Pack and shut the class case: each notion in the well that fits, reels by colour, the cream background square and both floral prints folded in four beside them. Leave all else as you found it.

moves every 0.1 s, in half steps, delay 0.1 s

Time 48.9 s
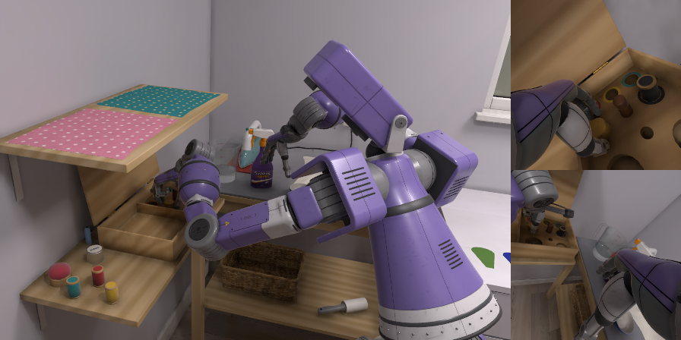C523 R523625543500600500441500580096t515488623i521606624m504606625r487607622e587583580 L440661546496600502595505469041t515481624i524425625m506425625r490460562e480643469

hold
Le505508505
Le519526519
Le531540532
Le536544537
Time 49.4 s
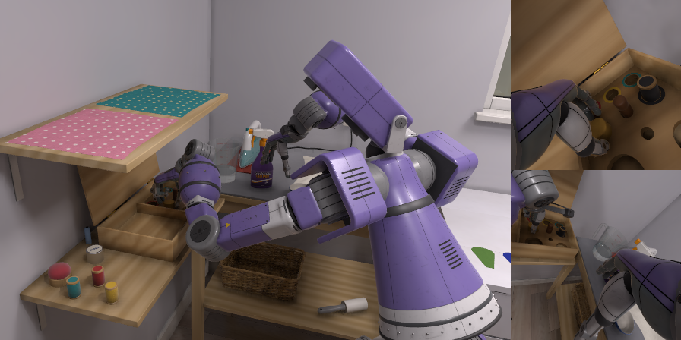C523 R523625543500600500441500580096t515488623i521606624m504606625r487607622e587583580 L440661546496600502595505469042t515482624i524425625m506425625r490460566e482646471

L500502500e538542541
Le541538544
Le538528541
hold
hold
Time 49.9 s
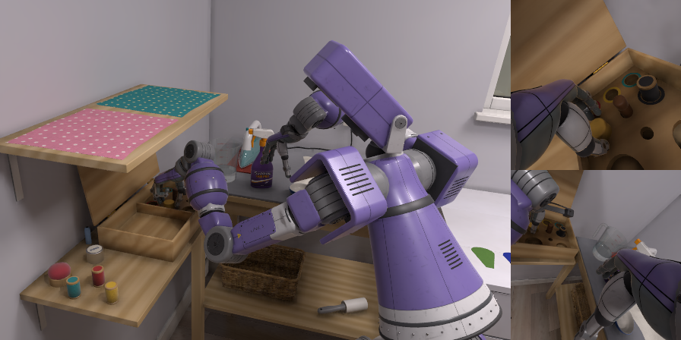C523 R523625543500600500441500580096t515488623i521606624m504606625r487607622e587583580 L440661546496600502595504469042t515482624i524425625m506425625r490460566e492656481

hold
hold
L500486500t500502500i500498500m500498500
L500470498t500506500i500494500m500494500
L497454490500502502500
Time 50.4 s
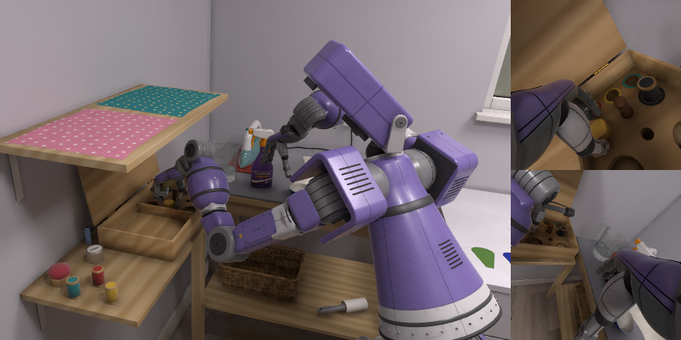C523 R523625543500600500441500580096t515488623i521606624m504606625r487607622e587583580 L440659546495600502595505469043t515482624i524424625m506424625r490460566e493656482

L495446479501506504500
L491448455503510510500
L488458433506514513500
L483472416506512513500
L479486412503508510500
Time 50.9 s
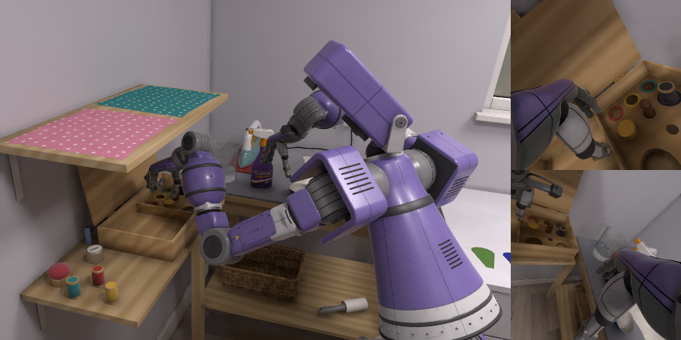C523 R523625543500600500441500580096t515488623i521606624m504606625r487607622e587583580 L438647535488599505592513462053t515487624i524419625m506419625r490460566e489654476

L477494412501504508500
L477498414503502506500
L477498412503502506500
L475498411501502504500
L471500411500504500500e509506448
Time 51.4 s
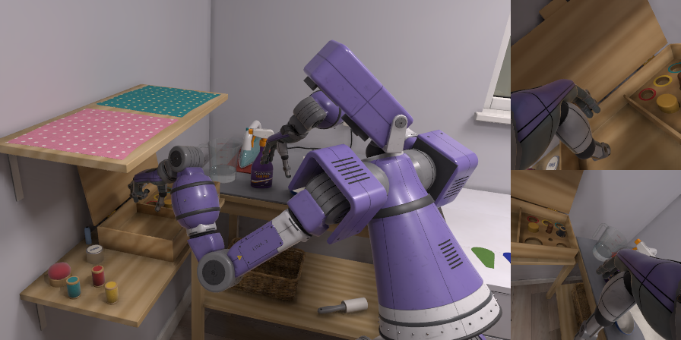C523 R523625543500600500441500580096t515488623i521606624m504606625r487607622e587583580 L431645511481598509589521459053t515487624i524419625m506419625r490460566e490658456

L469500414500506498500
L467502416499510494500
L463502414499514492500
L457504415500516488500
L450508420498516484500
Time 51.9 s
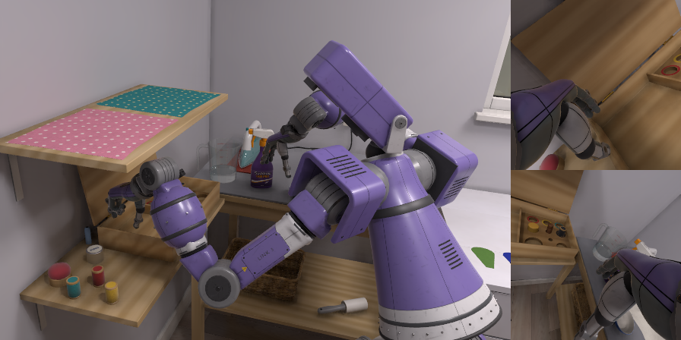C523 R523625543500600500441500580096t515488623i521606624m504606625r487607622e587583580 L422646489486599510586517451053t515487624i524419625m506419625r490460566e491657443

L437518445495514481500
L429528474495510479500
L440536489495504482500
L458540492497502490500
L479534495
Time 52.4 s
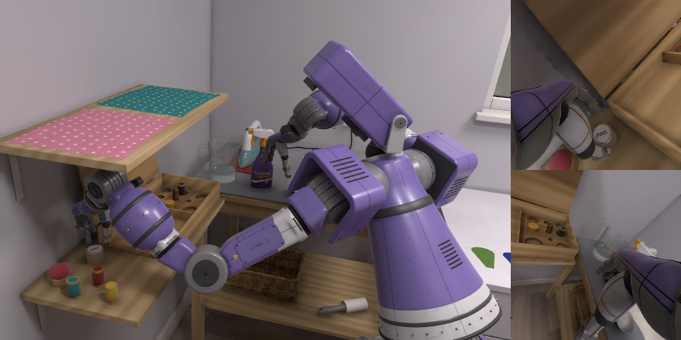C523 R523625543500600500441500580096t515488623i521606624m504606625r487607622e587583580 L407652478505600508582500442053t515487624i524419625m506419625r490460566e483645440

L492524497
L498514498
hold
hold
hold
L501510504
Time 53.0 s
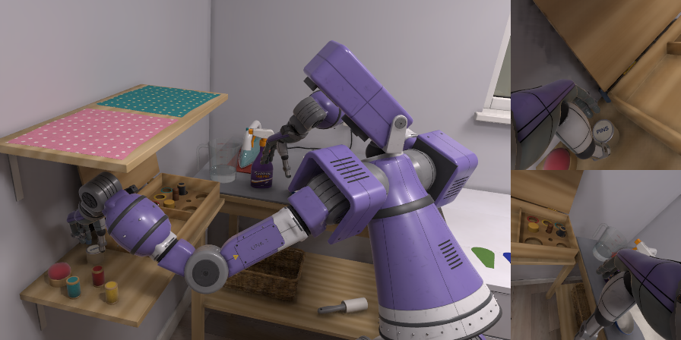C523 R523625543500600500441500580096t515488623i521606624m504606625r487607622e587583580 L406657477505600507582500442053t515487624i524419625m506419625r490460566e483645440

L503520508500498500500
L501526506
L500522502
L500514500
L500506500
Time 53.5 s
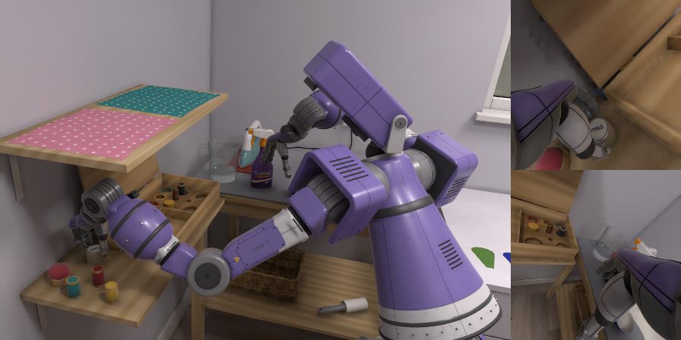C523 R523625543500600500441500580096t515488623i521606624m504606625r487607622e587583580 L406662478505600507582500443053t515487624i524419625m506419625r490460566e484648441

hold
hold
Lt500496500i500503500m500503500
Lt500493500i500505500m500505500
Li500505500
Lt500495500i500505500m500505500
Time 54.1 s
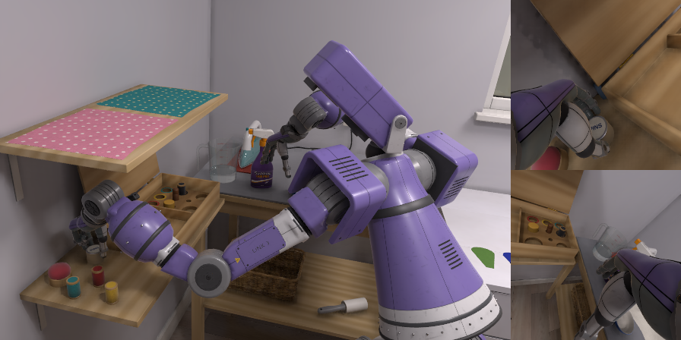C523 R523625543500600500441500580096t515488623i521606624m504606625r487607622e587583580 L406662478505600507582500443045t515483624i524422625m506422625r490460566e485648441

Lt500496500i500505500m500505500
Li500505500m500505500
Lt500501500i500505500m501500500
Li500505500m500499500
Lt500498500i500501500m500501500
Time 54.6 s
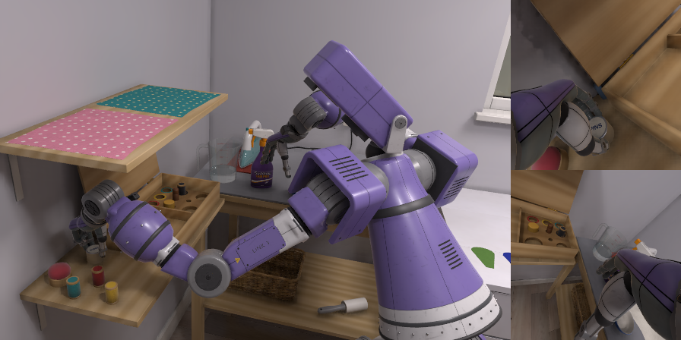C523 R523625543500600500441500580096t515488623i521606624m504606625r487607622e587583580 L406662478505600507582500443038t515481625i524429626m506426626r490460566e485648441

Lt501492499i499501499m500504499r500500499
Lt501490499i499501499m500505499r500500497
Lt501493499m500503499
Lt501493499i500503500m500504499r500500497
L500498500i500504500r500500497
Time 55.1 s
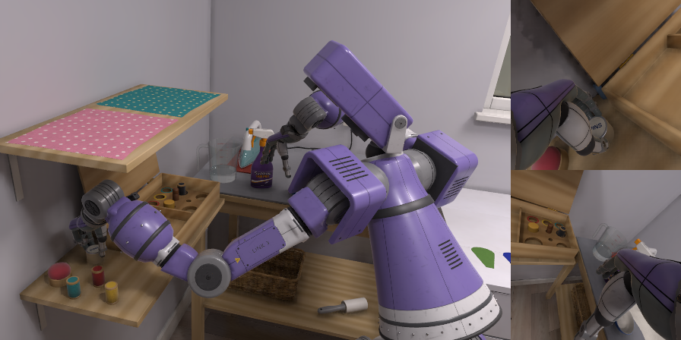C523 R523625543500600500441500580096t515488623i521606624m504606625r487607622e587583580 L406662478505600507582500443036t515479624i523429625m506427625r490460563e485648441

L500488500t500493499
L500474500r500500497
L502458500500500502500
L510446499t500492499r500499498
L527440494505500507500r500499498e503502495
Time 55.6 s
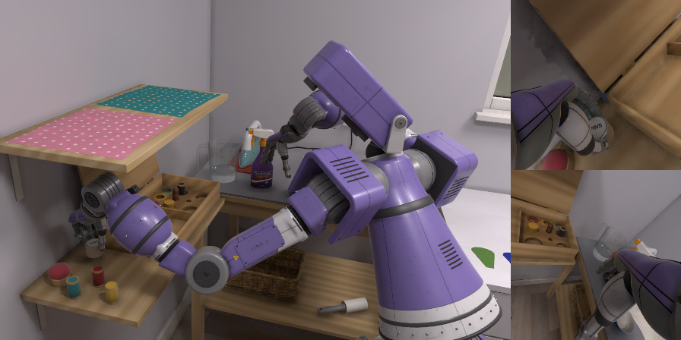C523 R523625543500600500441500580096t515488623i521606624m504606625r487607622e587583580 L406656478504600507582501443036t515479625i524429626m506427625r490460559e483646440

L545444491508500511500
L561456501510500513500t501491498i499504499m500505499r500499498
L569470516510500513500t501490498
L568486536t501489498i499506499m500507499r500499499
L562492551502502502500r499498499
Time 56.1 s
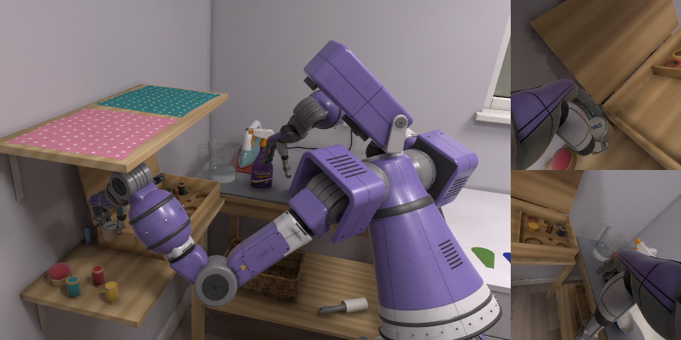C523 R523625543500600500441500580096t515488623i521606624m504606625r487607622e587583580 L420644480493599515582514444035t515479624i524429626m506427625r490458556e488652439

L554496563
L546498568500504498500
L541500571500506500500
L537500573500506500500e497508537
L535500576500506498500
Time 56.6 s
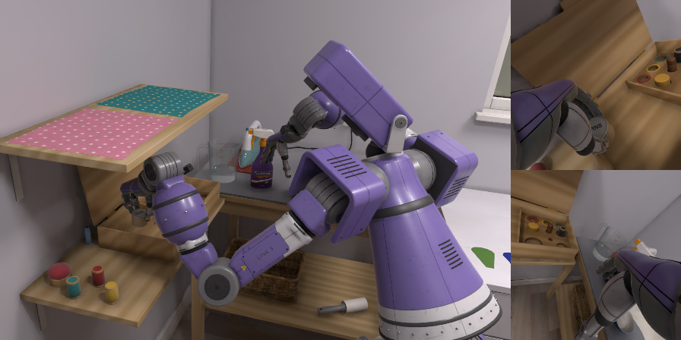C523 R523625543500600500441500580096t515488623i521606624m504606625r487607622e587583580 L433643497493599515580514441035t515479624i524430626m506428626r489456555e490656444

L533502574500506498500
L535504574500506500500
L533502574500506500500
L533502574500508498500
L531502576500508498500
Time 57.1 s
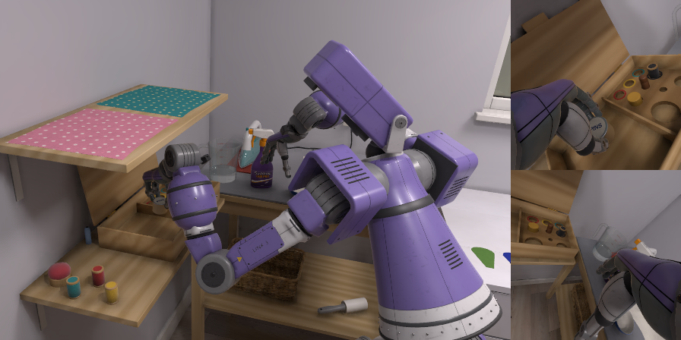C523 R523625543500600500441500580096t515488623i521606624m504606625r487607622e587583580 L442644517495599514577513437035t515479624i524430626m506428626r489456555e489657454

L529502577500508498500
L528504579500508498500
L530506578499506496500
L531506576497506496500
L531504574497508496500
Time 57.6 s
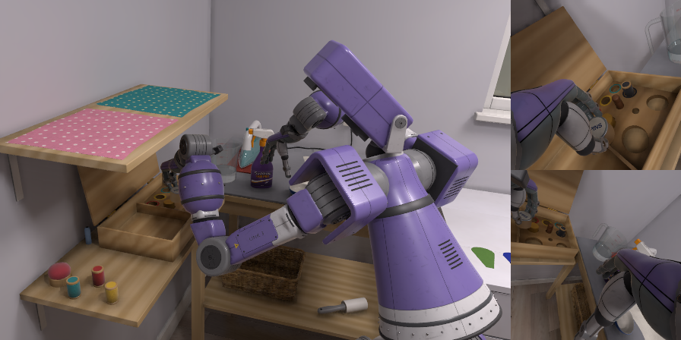C523 R523625543500600500441500580096t515488623i521606624m504606625r487607622e587583580 L450645537499599513573510432035t515479624i524430626m506428626r489456555e488655467

L531506576497508496500
L533510576497506496500
L535514574495506495500t499489498i500505499m500506498
L535520570493506493500
L532528564493506495500
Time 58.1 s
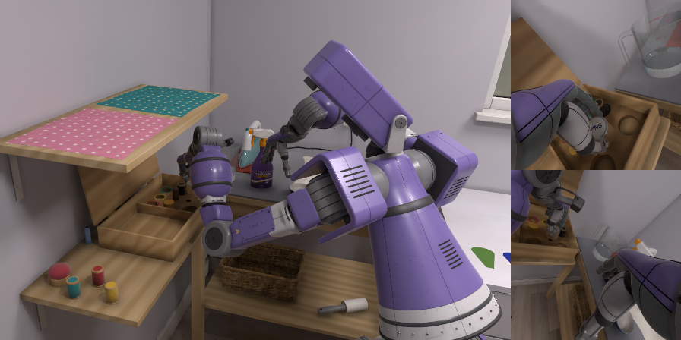C523 R523625543500600500441500580096t515488623i521606624m504606625r487607622e587583580 L460648557504600508568503427035t515479624i524430626m506428626r489456555e490652482

L523534545497504496500
L516538524
L507534509
L505522503t502489498m500507498
L500512500
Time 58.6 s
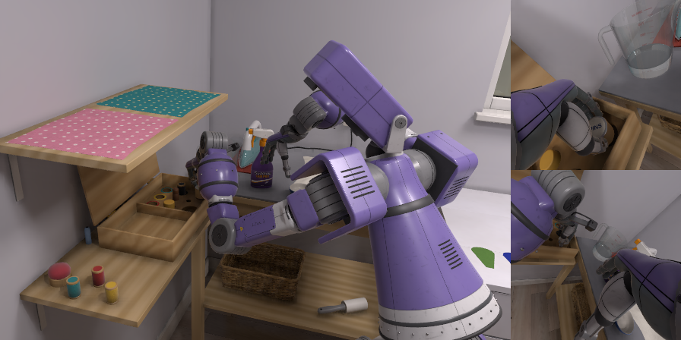C523 R523625543500600500441500580096t515488623i521606624m504606625r487607622e587583580 L464656565506600506567500426035t514479624i524430626m506427626r489456555e494654488

L500504500
hold
hold
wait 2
L501498504
L503500506
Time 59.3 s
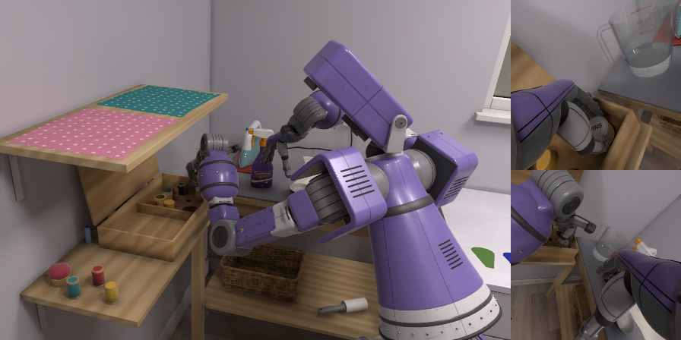C523 R523625543500600500441500580096t515488623i521606624m504606625r487607622e587583580 L464657565506600506567500426035t515479624i524430626m507428626r489456555e494655487

L503504504
L500508500
L500508500
L500506500
L500506500
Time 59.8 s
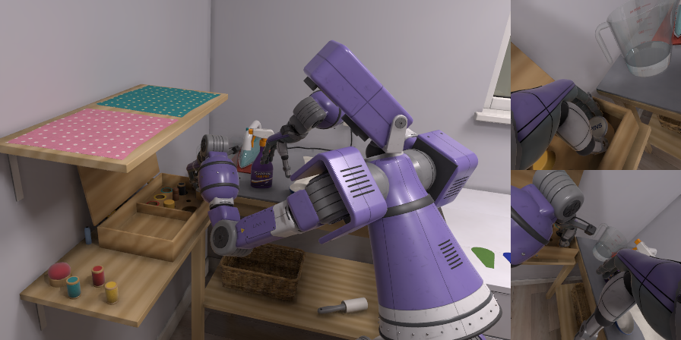C523 R523625543500600500441500580096t515488623i521606624m504606625r487607622e587583580 L465659566506600506567500426035t515479624i524430626m507428626r489456555e495655488

L500506500
hold
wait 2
Lt500494499i499503499m500503499
Lt499500500i500501500m500501500
Lt500501500i500499500m500499500
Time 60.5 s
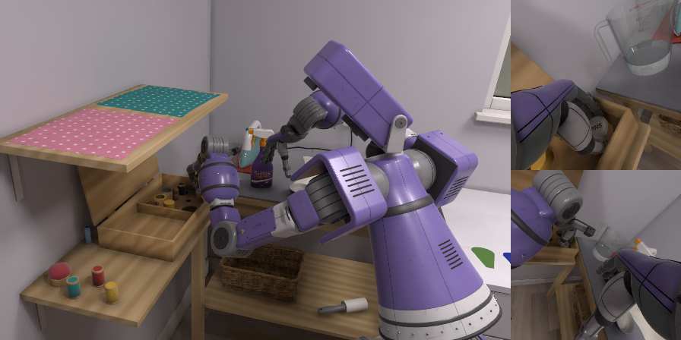C523 R523625543500600500441500580096t515488623i521606624m504606625r487607622e587583580 L465660566506600506567500426035t515479624i524430626m507427626r489456555e495656487

Lt500501500i500498500m500498500
Lt500502500i500497500m500497500
Lt500503500i500497500m500497500
Li500496500m500497500
Li500496500
Li500496500
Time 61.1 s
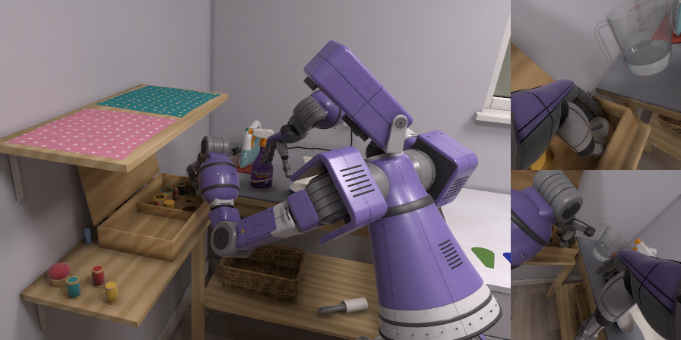C523 R523625543500600500441500580096t515488623i521606624m504606625r487607622e587583580 L465659566506600506567500426043t514483625i524427626m507423626r489456555e495656487

Li501496500
Lt501501500
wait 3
L500492502
L500476502t501502500i501496500
L502464502i501497500
L502460502t500501500
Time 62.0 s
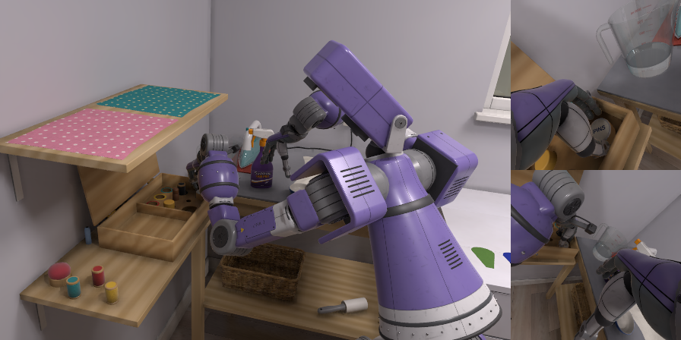C523 R523625543500600500441500580096t515488623i521606624m504606625r487607622e587583580 L465656566506600506567500426046t515484625i524424625m507422626r489456555e494655488

L500462502t499499500i500499500r500501501
L498462500i499501500m500501500r500502505
L498470500
L500484500t500499500r501501505
Li499501500m500500499r501501505
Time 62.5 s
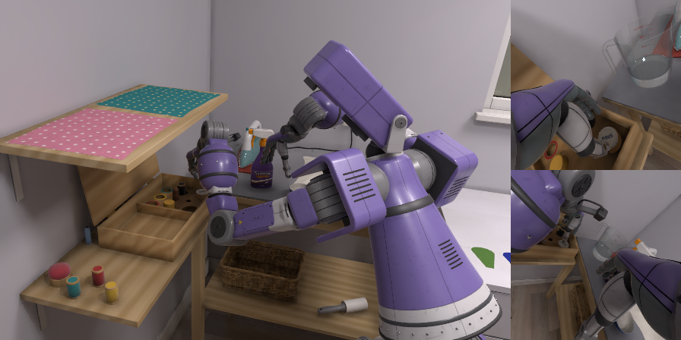C523 R523625543500600500441500580096t515488623i521606624m504606625r487607622e587583580 L465647566506600506567500426045t515484625i524423625m507423626r489458560e492650491

Lr500501505
Lr500501504
L497498494500500502500t500505500i500495500m500494500
L493496483501498506500t500509500i500491500m500491500
L487494468502494512500
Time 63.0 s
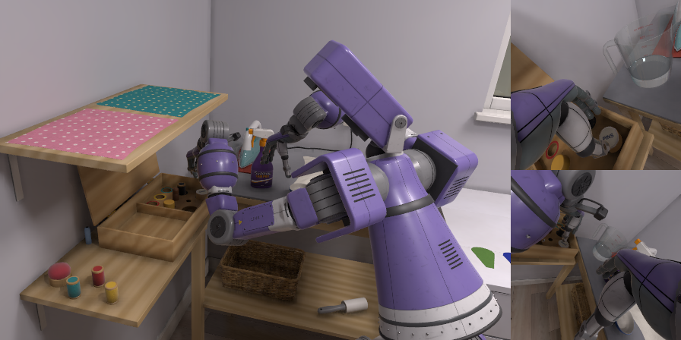C523 R523625543500600500441500580096t515488623i521606624m504606625r487607622e587583580 L464647565505600506567501426049t515485625i524421625m507420625r490460566e492649491

L483492450504490516500
L477490437505486518500
L473492425502484516500
L468496420502482512500
L466500418501480508500
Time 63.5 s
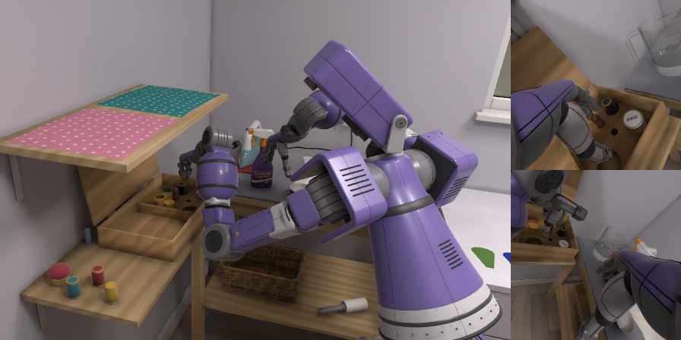C523 R523625543500600500441500580096t515488623i521606624m504606625r487607622e587583580 L458645550490599509574513434062t515492625i524415625m507414625r490460566e490654480

L468502420501480504500
L470502422500478502500
L470502420500476502500
L470500420500476502500
L468500420500476502500
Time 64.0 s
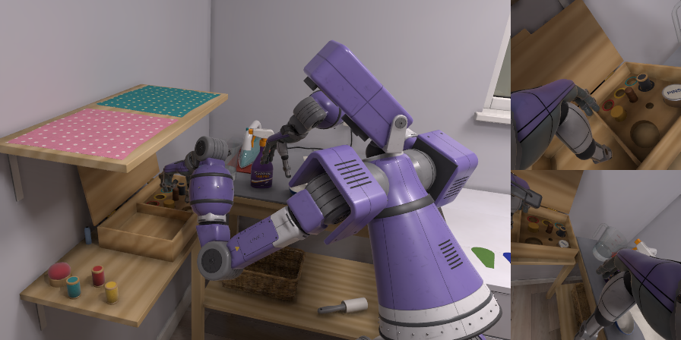C523 R523625543500600500441500580096t515488623i521606624m504606625r487607622e587583580 L449645528485599508585517450062t515492625i524415625m507414625r490460566e489657464

L466500418500474500500
L464500420500474498500
L459500417500472498500
L458500419500470498500
L454500422500468498500
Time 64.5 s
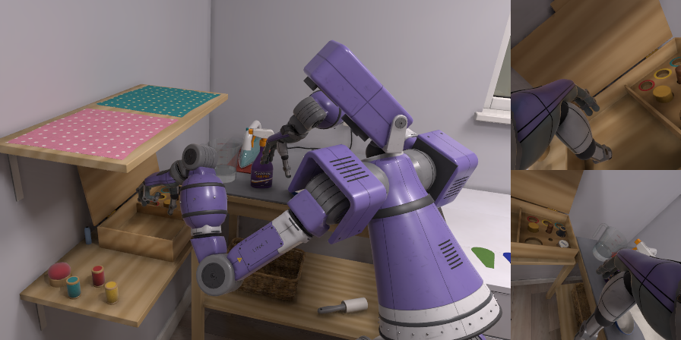C523 R523625543500600500441500580096t515488623i521606624m504606625r487607622e587583580 L439645507484599505595517472062t515492625i524415625m507414625r490460566e490658452

L453500426499468496500
L453502428499468496500
L451502430497466496500
L450502437497466496500
L449502439499468494500
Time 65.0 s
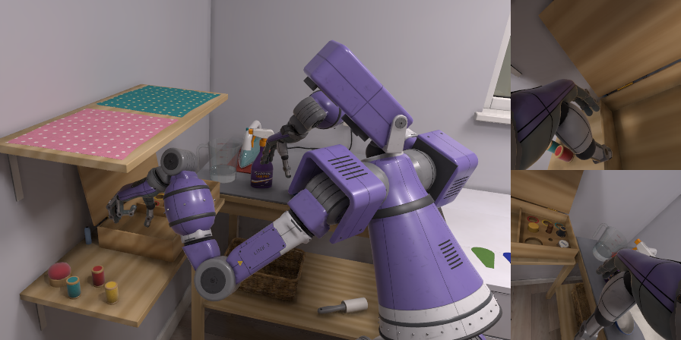C523 R523625543500600500441500580096t515488623i521606624m504606625r487607622e587583580 L427645487487599501599513502062t515492625i524415625m507414625r490460566e489655446

L449504439499468494500
L445506439499468496500
L438504438499468496500
L432506439501468494500
L429508444501468494500
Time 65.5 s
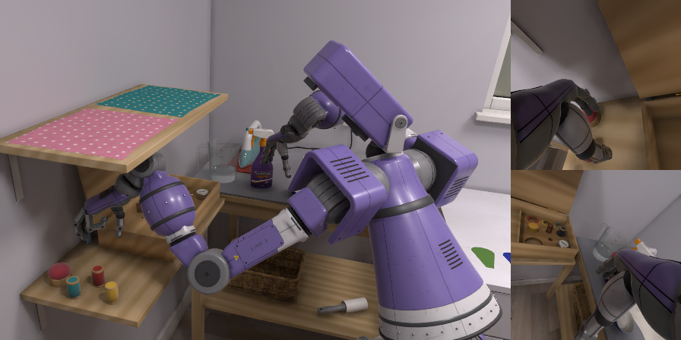C523 R523625543500600500441500580096t515488623i521606624m504606625r487607622e587583580 L412647471493600498595507531062t515492625i524415625m507414625r490460566e485650445

L428514448503470493500
L428518450503472493500
L437524457503478495500
L455528468502488498500
L473528480500494500500
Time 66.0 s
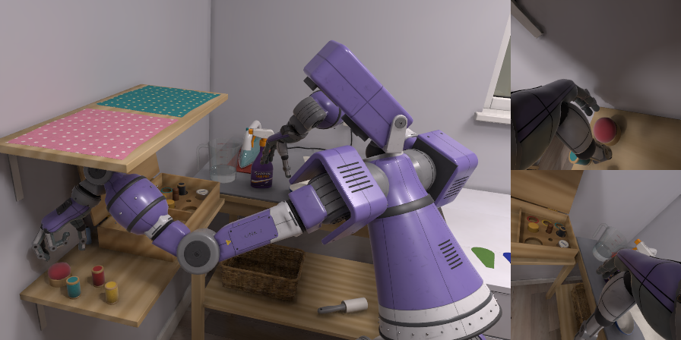C523 R523625543500600500441500580096t515488623i521606624m504606625r487607622e587583580 L394651458501600500585500553062t515492625i524415625m507414625r490460566e478639448

L488524490
L497516496
L500508498
hold
hold
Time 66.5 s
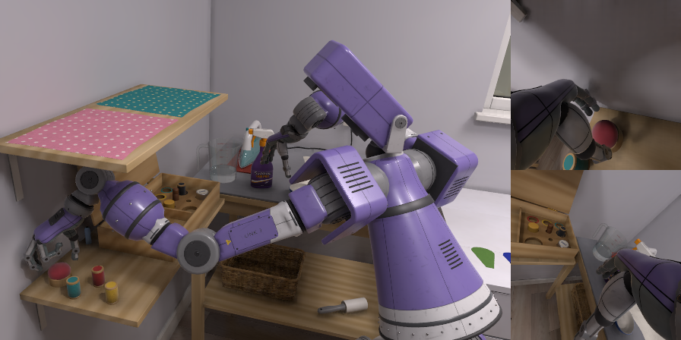C523 R523625543500600500441500580096t515488623i521606624m504606625r487607622e587583580 L392656455500600500584500554062t515492625i524415625m507414625r490460566e478639448

hold
L500504502
L502508502
L504512499500500502500
L504514497
L502516498
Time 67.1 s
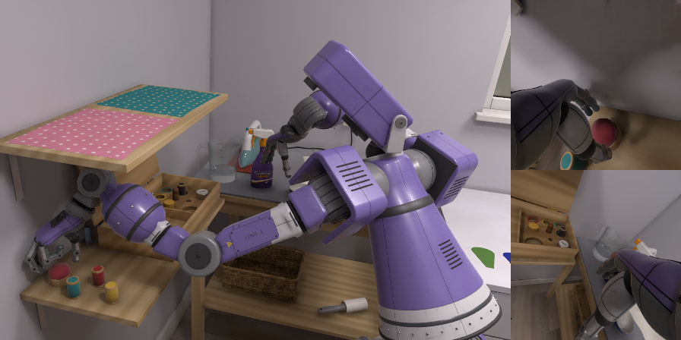C523 R523625543500600500441500580096t515488623i521606624m504606625r487607622e587583580 L392658455499600500584501554062t515492625i524415625m507414625r490460566e479640448

L500518500
L500520500
L500520500
L500518500
L500514500
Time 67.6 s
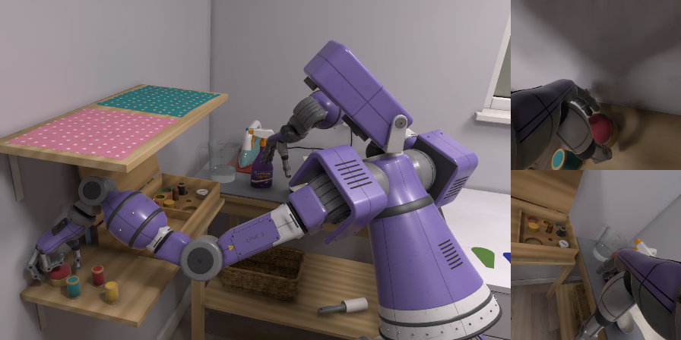C523 R523625543500600500441500580096t515488623i521606624m504606625r487607622e587583580 L392663455499600500584501554062t515492625i524415625m507414625r490460566e480643447

L500510500
L500506500
hold
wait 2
Lt500495500i500505500m500505500
hold
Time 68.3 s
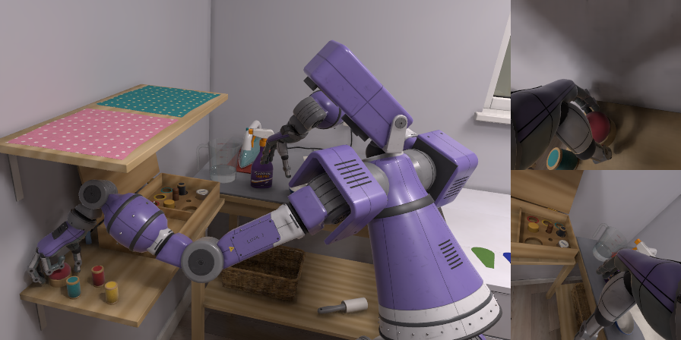C523 R523625543500600500441500580096t515488623i521606624m504606625r487607622e587583580 L392665455499600500584501554062t515492625i524415625m507414625r490460566e481644447

Lt500495500i500505500m500505500
Lt500496500i500505500m500505500
Lt500496500i500505500m500505500
Lt500496500i500505500m500505500
Lt500496500i500505500m500505500
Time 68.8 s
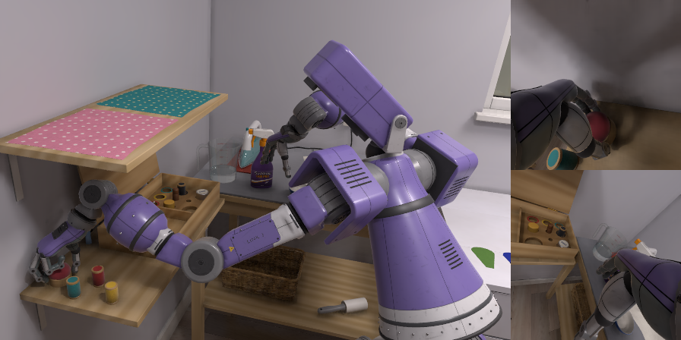C523 R523625543500600500441500580096t515488623i521606624m504606625r487607622e587583580 L392665455499600500584501554048t515486625i523422625m507422625r490460566e481644447

Lt500501500i500502500m500499500
Lt500496500m500501500
Lt501490499i500503499m500503499r500500498
Lt501487498i500505499m500506499r500500497
hold
Lt501488498i499507499m500507499r500500497
L500494500r500500497
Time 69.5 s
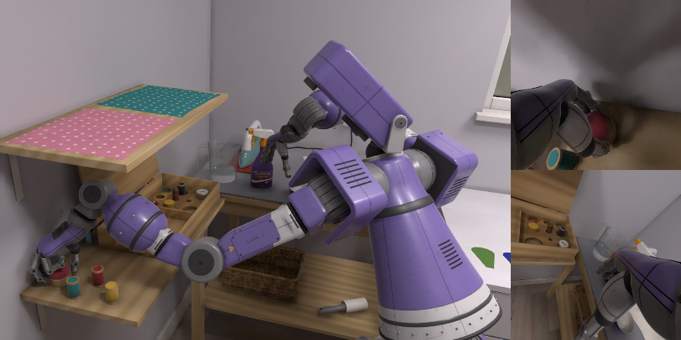C523 R523625543500600500441500580096t515488623i521606624m504606625r487607622e587583580 L392665455499600500584501554044t515484624i524425625m507424625r490460563e481644447

L500482500
L502468502500502500500r500500497
L509454505500504502500
L522448513499510504500
L544454522497516505500t500488498r500499498
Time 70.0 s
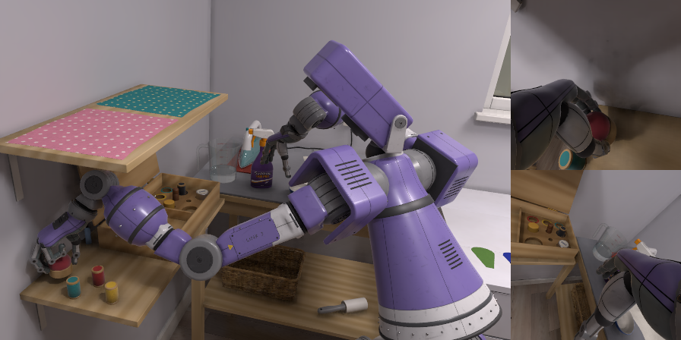C523 R523625543500600500441500580096t515488623i521606624m504606625r487607622e587583580 L394657456498600500585501552044t515484624i524425625m507424626r490460559e480642447

L558460534497524507500
L561468542497528507500
L561476544497530507500r500499499
L559484542499530504500
L557488542499530504500
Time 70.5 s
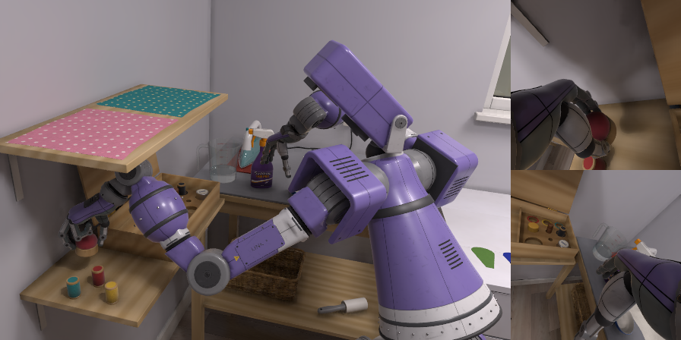C523 R523625543500600500441500580096t515488623i521606624m504606625r487607622e587583580 L408648465491600498595509531044t515484624i524425625m507424626r490458557e485648443

L555490544499530504500r500499499e517518489
L553490545498530502500
L549492545500532502500
L543496546502532500500
L539500547502530500500
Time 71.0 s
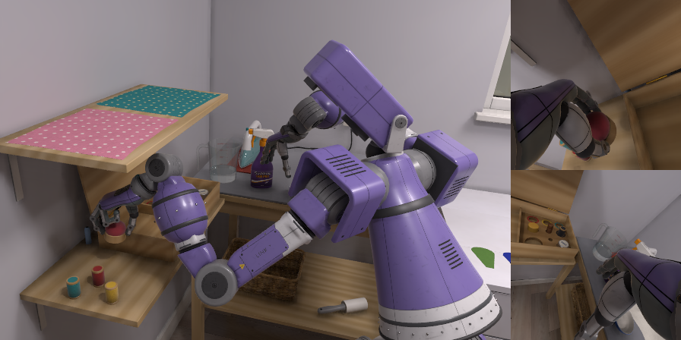C523 R523625543500600500441500580096t515488623i521606624m504606625r487607622e587583580 L422645477487599500599513504044t515484624i524425625m507424626r490457556e489654440

L540500549500530500500
L537500547500530502500
L533500546502530502500
L532500550502532500500
L532500552500532500500
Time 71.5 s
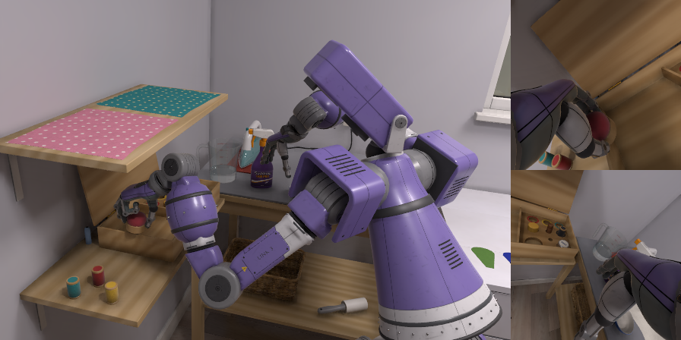C523 R523625543500600500441500580096t515488623i521606624m504606625r487607622e587583580 L432645490486599504596515476044t515484624i524425625m507424626r490457556e491657442

L534500550500530500500
L534500552500530500500
L533500556500530500500
L530502554498530498500
L531506556498530498500
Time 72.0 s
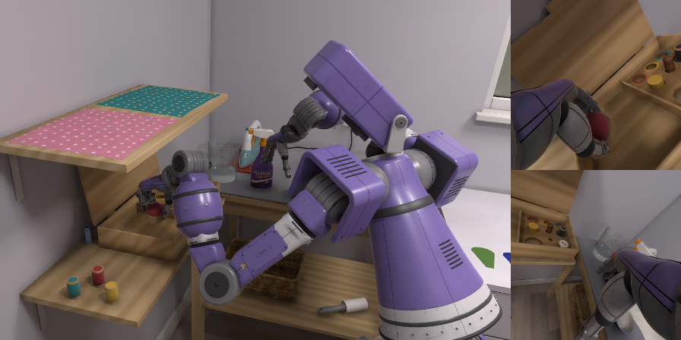C523 R523625543500600500441500580096t515488623i521606624m504606625r487607622e587583580 L441646504488599507586514450044t515484624i524425625m507424626r490457556e491658446

L529506558497530496500
L529506558497530496500
L529508562499530496500
L530512566499530494500t502488498m499507498
L529512571497530494500
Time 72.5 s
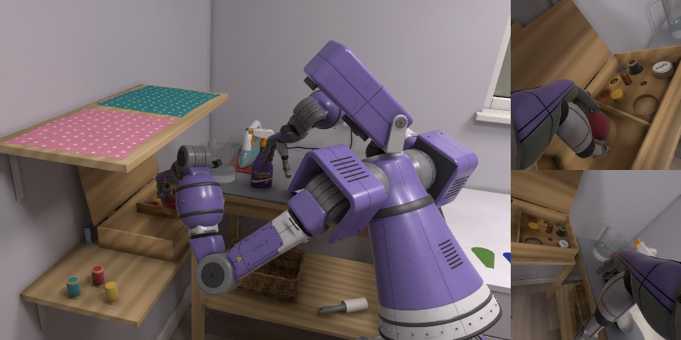C523 R523625543500600500441500580096t515488623i521606624m504606625r487607622e587583580 L449648520493599507569510428044t515484624i524425625m507424626r490457556e489657452

L529512571495528495500
L529514573493526495500
L529516573493524493500
L523524559493518495500
L513534536
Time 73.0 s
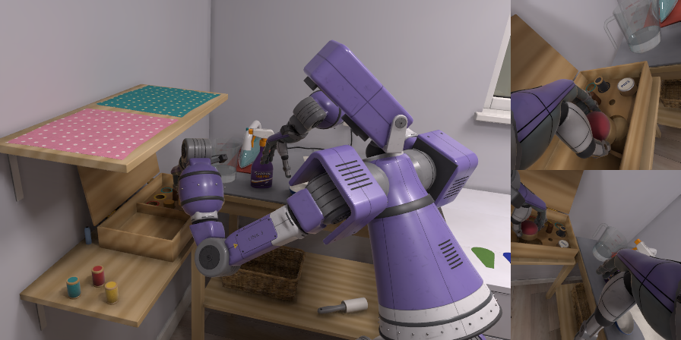C523 R523625543500600500441500580096t515488623i521606624m504606625r487607622e587583580 L457652539500600502550502413044t516484624i524425625m506425625r490457556e487655465

L504536516500502500500t500488498m501506498
L503528504
L502518500
L500508500
hold
